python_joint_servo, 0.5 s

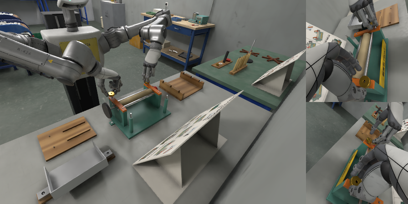R joints 116 59 -114 103 -28 41 121, 535 -40 145, 0 0 -100, 0 100 0, 20, tips 16 32 134, 26 67 135, 7 71 135, -11 47 60. L joints 100 83 -82 130 103 -48 14, 544 183 158, -1 0 -100, -57 82 1, 39, tips 14 -23 134, 25 -79 135, 7 -78 135, -11 -44 72. Torso joints 579. Base. Camera 1074 -295 554, -55 56 -62, 67 74 7
right.servo_j([2.033, 1.036, -1.995, 1.791, -0.482, 0.718, 2.110])
right.gripper.move(0.020)
right.move_thumb(0.016, 0.032, 0.134)
right.move_index(0.026, 0.067, 0.135)
right.move_middle(0.007, 0.071, 0.135)
right.move_ring(-0.011, 0.047, 0.060)
left.servo_j([1.747, 1.455, -1.438, 2.272, 1.799, -0.845, 0.243])
left.gripper.move(0.039)
left.move_thumb(0.014, -0.023, 0.134)
left.move_index(0.025, -0.079, 0.135)
left.move_middle(0.007, -0.078, 0.135)
left.move_ring(-0.011, -0.044, 0.072)
torso.move(0.579)
base.move(0.000, 0.000, 0.000)

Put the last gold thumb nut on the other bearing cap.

right.servo_j([2.023, 1.034, -1.998, 1.797, -0.489, 0.704, 2.107])
right.gripper.move(0.006)
right.move_thumb(0.011, 0.049, 0.129)
right.move_index(0.024, 0.060, 0.133)
right.move_middle(0.007, 0.060, 0.130)
left.servo_j([1.709, 1.456, -1.458, 2.312, 1.711, -0.801, 0.287])
left.move_thumb(0.014, -0.023, 0.135)
left.move_ring(-0.011, -0.044, 0.071)
